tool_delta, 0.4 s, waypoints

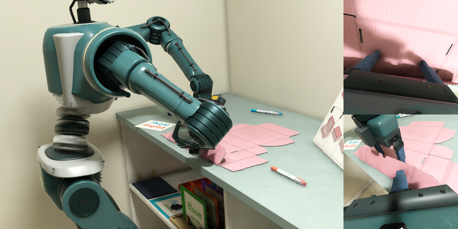R 70 499 1482, 31 49 81, 93 0 -36, 0. L 76 523 1591, 1 100 0, 39 0 -92, 110. Base. Camera 1338, -2 25 97, 100 8 0

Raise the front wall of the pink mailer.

R495503506500499500501 L499499509500499495501 B500500500
